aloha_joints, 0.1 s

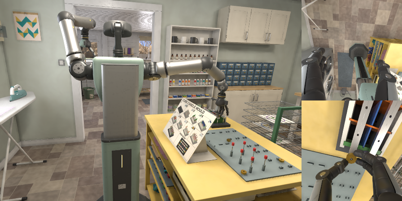R joints 61 118 -95 72 -62 21 120, 85 -817 947, 0 -2 -100, 34 -94 2, 16, tips 0 -17 144, 23 13 145, 0 16 146, -23 78 145. L joints 161 17 -145 85 -84 66 -143, 509 226 1363, 0 0 -100, 0 -100 0, 126, tips 0 76 145, 23 -74 147, 0 -74 147, -23 -74 147. Torso joints 785. Base. Camera -1123 62 1432, 94 -23 -26, -23 -97 3
[2.806, 0.293, -2.529, 1.485, -1.459, 1.145, -2.489, 1.00, 0.000, 0.076, 0.145, 0.023, -0.074, 0.147, 0.000, -0.074, 0.147, -0.023, -0.074, 0.147, 1.059, 2.056, -1.657, 1.264, -1.078, 0.366, 2.088, 0.13, 0.000, -0.017, 0.144, 0.023, 0.013, 0.145, 0.000, 0.016, 0.146, -0.023, 0.078, 0.145, 0.785, 0.000, 0.000, 0.000]

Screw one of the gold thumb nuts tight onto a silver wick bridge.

[2.805, 0.292, -2.529, 1.485, -1.459, 1.145, -2.488, 1.00, 0.000, 0.076, 0.145, 0.023, -0.074, 0.147, 0.000, -0.074, 0.147, -0.023, -0.074, 0.147, 1.170, 2.058, -1.667, 1.254, -1.167, 0.294, 2.546, 0.01, 0.000, -0.009, 0.141, 0.023, 0.010, 0.144, 0.000, 0.009, 0.144, -0.023, 0.078, 0.145, 0.785, 0.000, 0.000, 0.000]
